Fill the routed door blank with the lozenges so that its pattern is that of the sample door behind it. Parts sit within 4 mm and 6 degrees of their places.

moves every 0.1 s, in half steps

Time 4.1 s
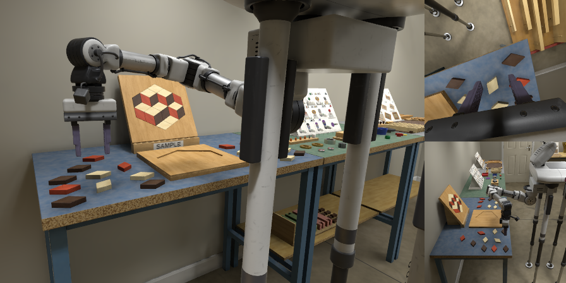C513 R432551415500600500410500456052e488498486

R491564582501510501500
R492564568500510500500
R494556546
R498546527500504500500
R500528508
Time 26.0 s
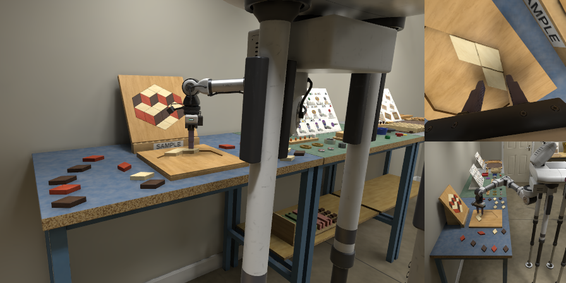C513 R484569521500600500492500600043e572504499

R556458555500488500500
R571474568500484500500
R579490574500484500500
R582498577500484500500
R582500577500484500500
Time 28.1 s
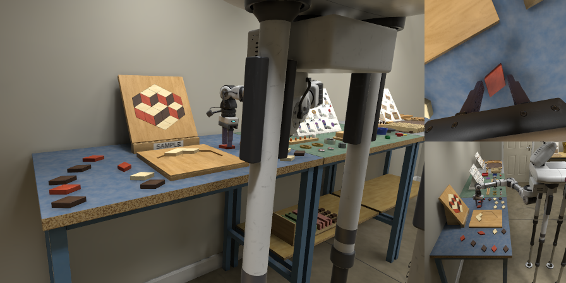C513 R521576556500600500465500594047e586513494

hold
R500500500500500500460
R500498500500500500460
R500500500500500500490
R500500500500500500490
R500496500500500500490
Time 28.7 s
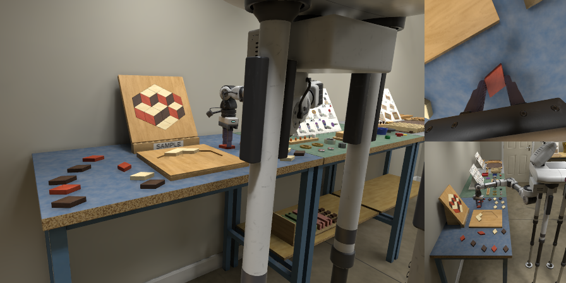C513 R521576556500600500465500594037e586513494

R500480500
R499460499
R488442484500504500500
R473436465500510500500
R454448444500512500500
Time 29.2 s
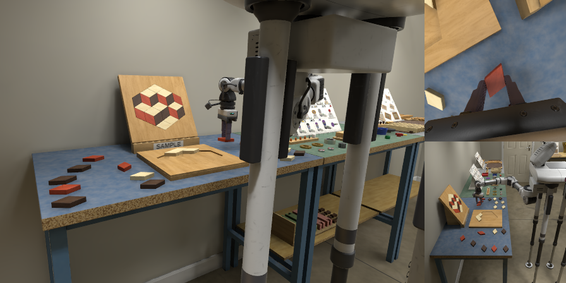C513 R519566553500600500468500595037e586507493

R442468428499514499500
R434486420499514499500
R433494415500514500500
R433498415500514500500
R433500418499514501500
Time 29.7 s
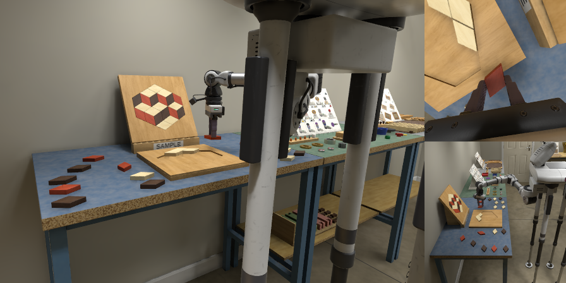C513 R503561534500600501480499598037e584502493

R433502418499514501500
R434506420499512501500
R438512424500512500500
R447520434500512500500
R464528455
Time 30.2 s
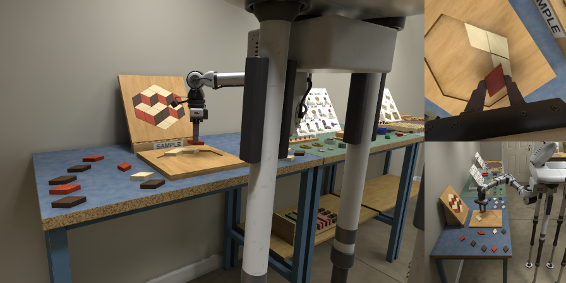C513 R487563514500600501491499600037e575500497

R478530474499506501500
R489520488
R497508497
hold
hold
hold
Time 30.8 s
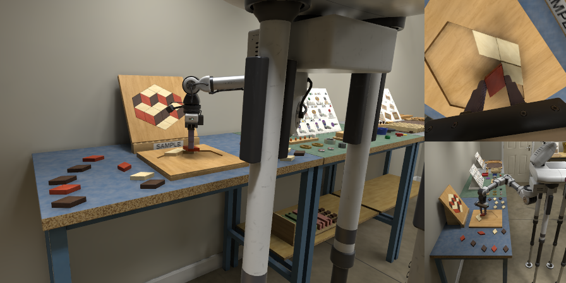C513 R484568511500600500493500600037e574501498

R500506500
R500514500
R499518499
R497518500
R499512501
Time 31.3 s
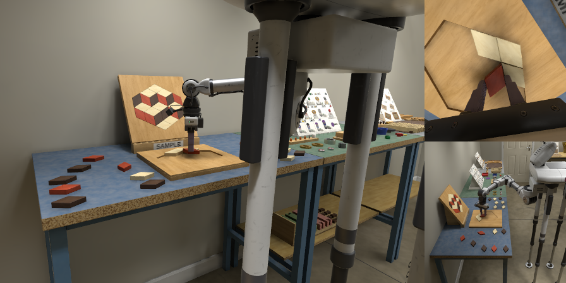C513 R484571511500600500493500600037e573503498

R500508500
hold
R500502500
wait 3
R500500500500500500514
R500500500500500500506
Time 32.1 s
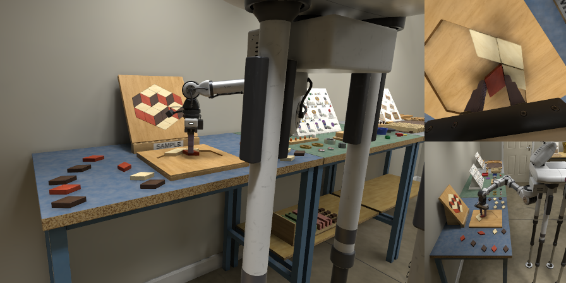C513 R484572511500600500493500600037e573503499

hold
hold
hold
hold
R500490500
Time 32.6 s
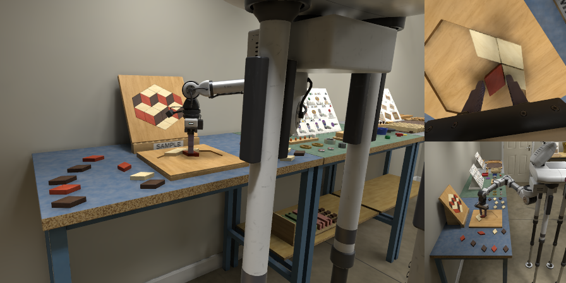C513 R484572511500600500493500600043e573503499

R501470499
R521458505500492500509
R558456512500480500500e551492475
R591468519499470499500
R611484523499464499500
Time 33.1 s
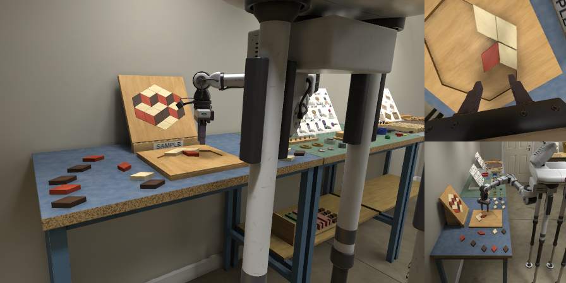C513 R496563514500600500479500598052e582501494

R618494525500462500500
R619500526500462500500
R621500527501462499500
R621502527500462497500
R621500525500460500500
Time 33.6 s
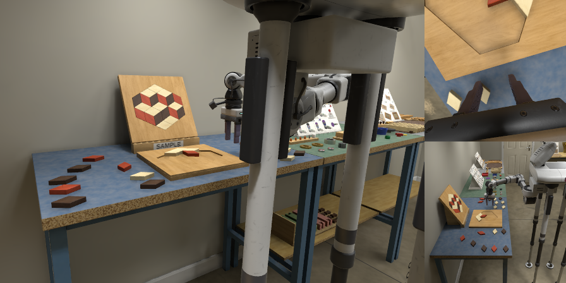C513 R527563520500600500448500585052e604505478

R621500525500460500500
R619500526500462500500
R619502526500462497500
R616508526500462497500
R609520524501464499500
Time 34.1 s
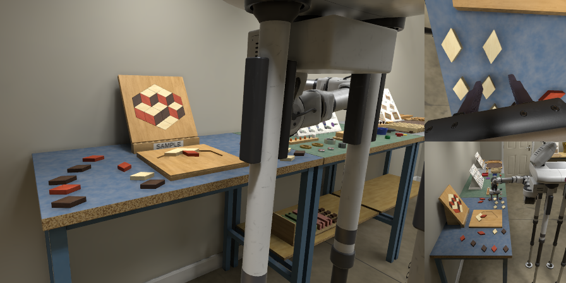C513 R557564526500600500422500563052e618510462

R586532519500470500500
R555540512500480500500
R525534507499488499500
hold
R501504501
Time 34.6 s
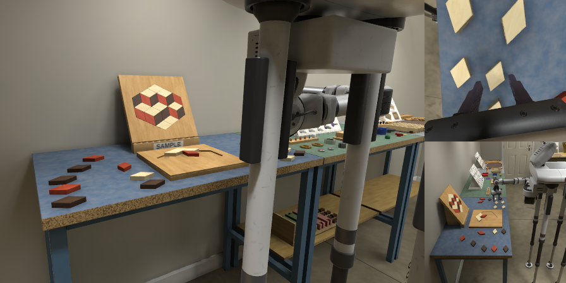C513 R567571529500600500415500552052e622515457

hold
hold
R499518499
R499532499500500500495
R499534499
R500520500
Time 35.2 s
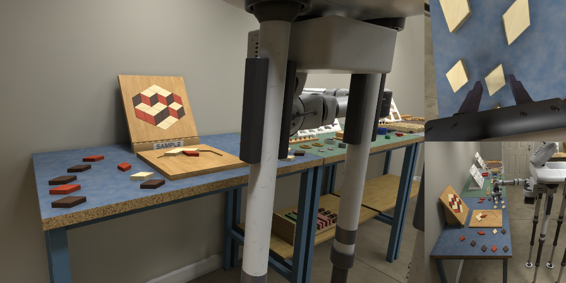C513 R567575529500600499415500552052e622517457

hold
R500502500
hold
R500500500500500500460
R500500500500500500460
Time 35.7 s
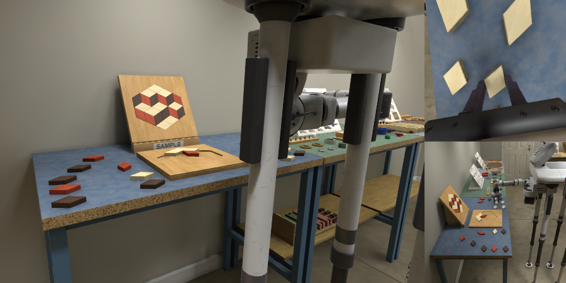C513 R566577528500600500415500552038e622518457

R500500500500500500490
R500500500500500500490
R500490500500500500490
R500470500
R489448497
R468432489500498500500
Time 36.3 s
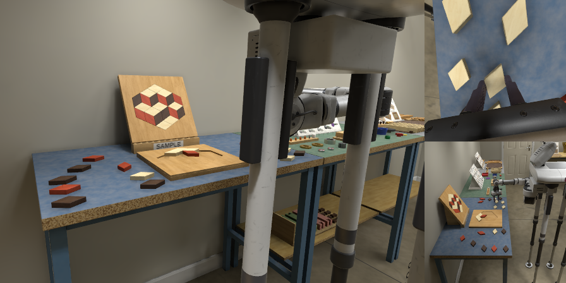C513 R566571528500600500415500552037e622515457

R441436481500496500500
R415454473500496500500
R398478466500496500500
R392492463
R392498463500496500500
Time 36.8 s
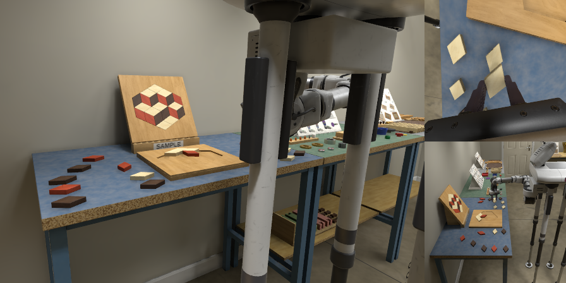C513 R545561521501600500413500550037e616508465

R391498464
R391500464499496501500
R391500464
R392500463500496503500
R391500462
